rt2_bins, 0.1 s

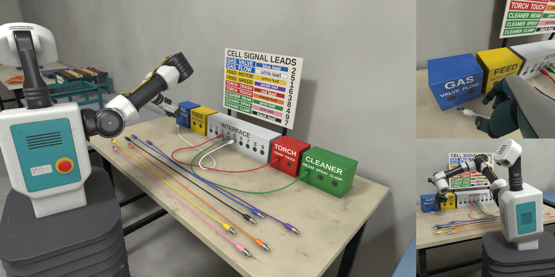R 439 -561 93, 43 -24 -87, -48 -88 1, 14, tips 15 27 124, 15 67 125, 6 44 74, -10 40 66, -21 39 59. Base. Camera -859 -87 587, 80 -42 -42, -46 -89 1

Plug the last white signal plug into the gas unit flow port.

0 132 122 121 128 127 130 218 128 128 128 128 128 128 128 128 128 128 128 128 128 128 128 128 128 128
